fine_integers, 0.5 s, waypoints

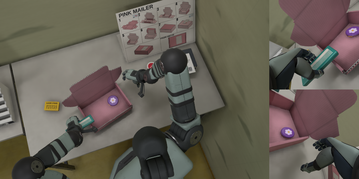R 436 -245 903, 0 0 -100, 95 30 0, 68, tips 13 -1 104, 18 79 105, 3 79 105, -11 81 102. L 431 90 905, -7 -10 -99, -99 15 6, 35, tips 13 -15 104, 18 -62 105, 4 -62 105, -10 -62 102. Base. Camera 75 55 2143, 24 -22 -95, -66 -75 0
43580,-24530,90279,-18550,-25348,45,6793,1284,-118,10444,1784,7938,10543,328,7932,10535,-1052,8074,10167,43070,9006,90530,19706,-22928,403,3514,1292,-1454,10420,1829,-6223,10506,367,-6233,10512,-1036,-6236,10190,0,0,0

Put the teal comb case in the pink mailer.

44216,-31595,89160,-18847,-25086,27,6846,1294,-115,10436,1780,7957,10540,335,7920,10523,-978,8134,10173,42461,5670,90714,19712,-22920,415,2015,1492,-2954,10220,1769,-5381,10340,401,-5813,10410,-1031,-6088,10164,-2,-4,-1
